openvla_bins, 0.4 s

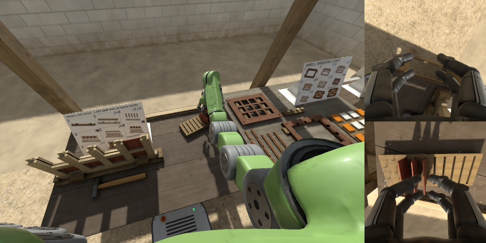R 154 -73 882, 0 60 80, -86 41 -31, 12, tips 18 -14 147, 18 14 147, -18 13 147, -18 -14 147. L -822 408 487, -15 59 79, -56 -71 42, 42, tips 18 29 146, 18 -30 147, -18 -29 147, -18 29 147. Base. Head -14 53. Camera 1540, 0 -60 -80

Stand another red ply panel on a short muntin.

126 136 139 132 136 126 25 128 128 128 128 128 128 128 128 128 128 128 128 128 128 128 128 128 128 86 128 128 128 128 128 128 128 128 128 128 128 128 128 128 128 128 128
